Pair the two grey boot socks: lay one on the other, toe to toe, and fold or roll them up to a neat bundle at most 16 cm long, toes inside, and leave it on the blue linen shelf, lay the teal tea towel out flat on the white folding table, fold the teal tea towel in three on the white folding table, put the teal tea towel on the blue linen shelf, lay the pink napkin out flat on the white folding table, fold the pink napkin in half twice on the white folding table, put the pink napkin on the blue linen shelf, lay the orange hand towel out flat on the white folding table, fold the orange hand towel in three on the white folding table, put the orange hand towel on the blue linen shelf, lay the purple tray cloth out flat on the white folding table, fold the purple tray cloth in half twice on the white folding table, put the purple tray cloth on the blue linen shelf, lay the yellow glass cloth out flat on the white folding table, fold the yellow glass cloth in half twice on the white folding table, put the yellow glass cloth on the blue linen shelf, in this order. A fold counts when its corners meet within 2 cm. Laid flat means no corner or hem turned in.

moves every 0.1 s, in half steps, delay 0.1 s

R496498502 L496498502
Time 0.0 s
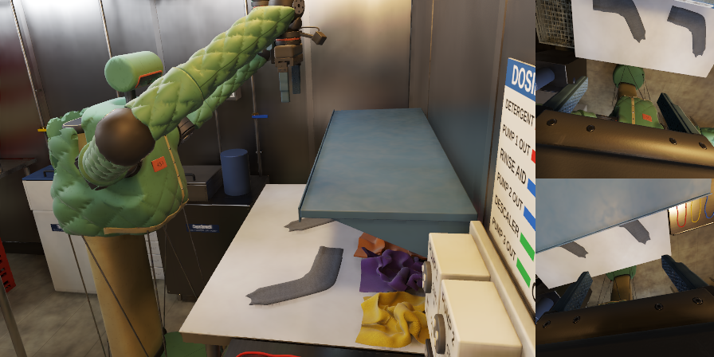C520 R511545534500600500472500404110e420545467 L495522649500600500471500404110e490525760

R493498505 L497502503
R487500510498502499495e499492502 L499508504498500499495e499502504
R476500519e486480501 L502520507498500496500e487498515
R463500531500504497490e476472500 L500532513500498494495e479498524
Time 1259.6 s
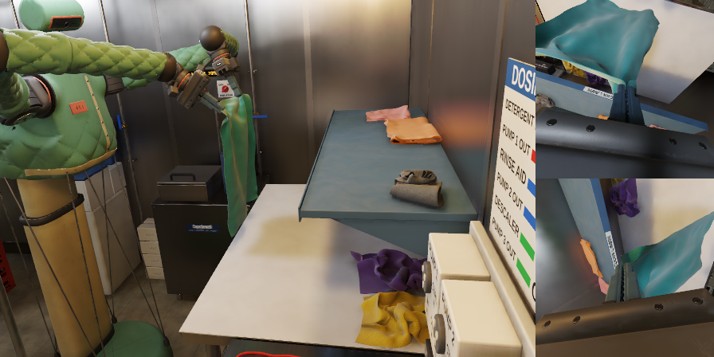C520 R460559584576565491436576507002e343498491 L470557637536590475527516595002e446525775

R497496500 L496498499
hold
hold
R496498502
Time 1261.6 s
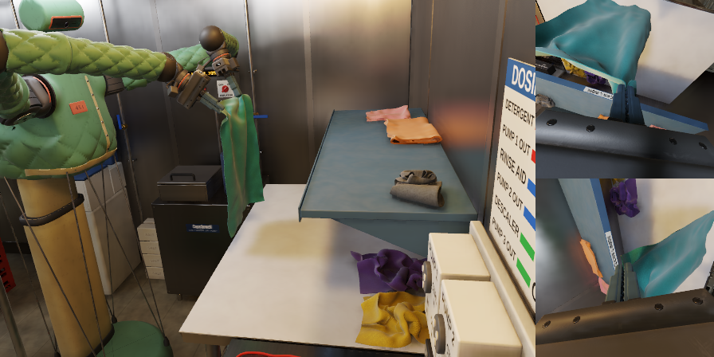C520 R460559584576565491436576507002e343498491 L470557636536590475527516595002e446525775

hold
hold
hold
hold
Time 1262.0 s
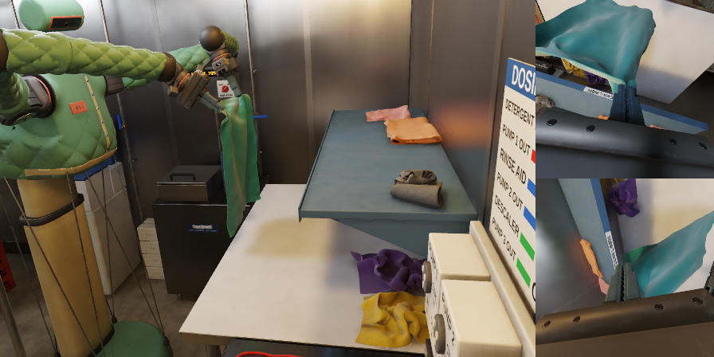C520 R460559584576565491436576507002e343498491 L470557636536590475527516595002e446525775

hold
hold
hold
hold
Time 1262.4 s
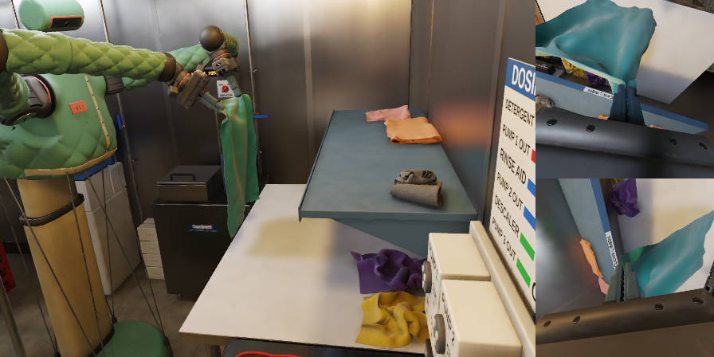C520 R460559584576565491436576507002e343498491 L470557636536590475527516595002e446525775

hold
hold
hold
hold
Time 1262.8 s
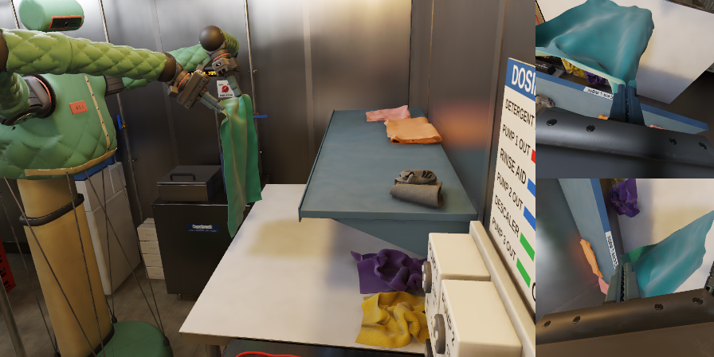C520 R460559584576565491436576507002e343498491 L470557636536590475527516595002e446525775

hold
hold
hold
R496496502 L496496502
R493498502 L495496503
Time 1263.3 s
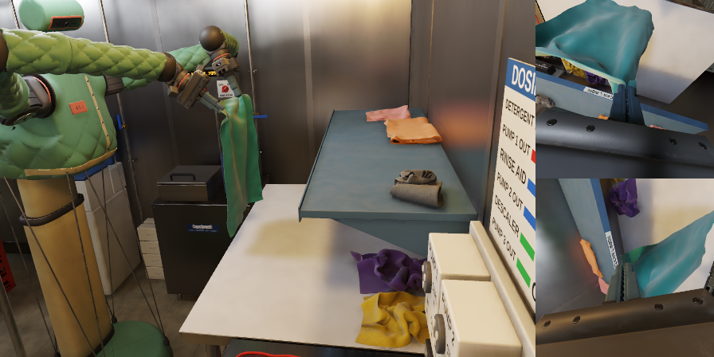C520 R460559584576565491436576507002e343498491 L470557636536590475527516595002e446525775

R489498504 L489496507
R485498505e507498504 L484498507
R481496507 L479496506
R478496507499500502500 L477496509500500503500
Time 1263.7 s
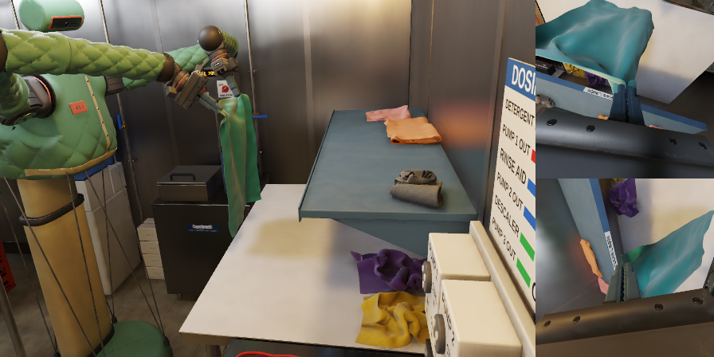C520 R458560585576565491436576507002e342498491 L468557637536590475527516595002e445525776

R475498508500500503500 L474498509
R474498506 L475498508500500503500
R471498507500500503500 L474498506
R471496507 L469498508503502503500
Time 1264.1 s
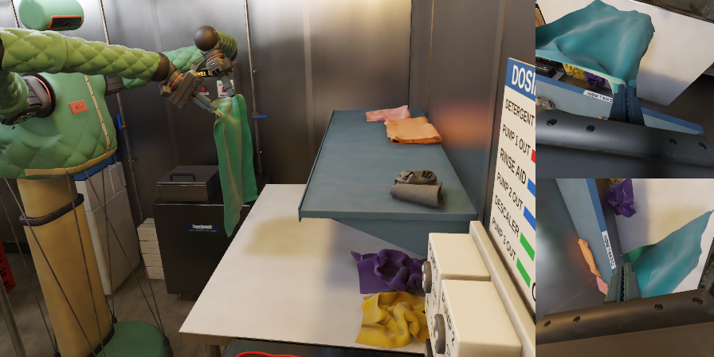C520 R453559586575566491435576507002e340497490 L463557639535590475526516595002e445525777

R471496509500500503500 L468498510502502504500
R468498510e502496501 L470500511
R468498510500500503500 L471502512500500503500
R470496511 L473500514
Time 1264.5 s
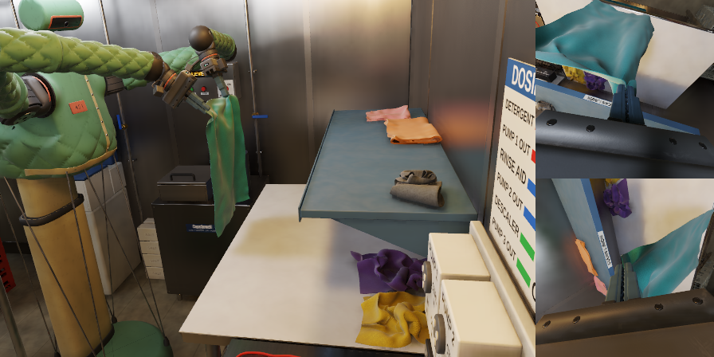C520 R447560588574567491434574508002e339497490 L457558640533591475527516595002e444525779

R471496509500500503500 L473500514502500504500
R474498509 L474498512
R477498509 L477498509
R479496506499500502500 L479498509502500501500
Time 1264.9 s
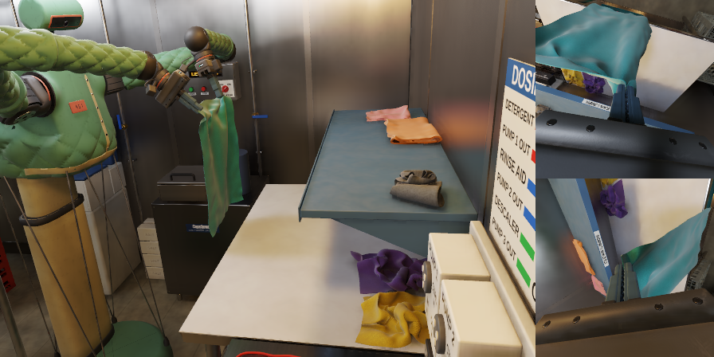C520 R442559589573568492432573508002e337496489 L452558643531592476526516595002e443525780

R482496506 L481498507
R485498505500500503500 L482496509
R488498505 L486496507
R489498504 L492496503
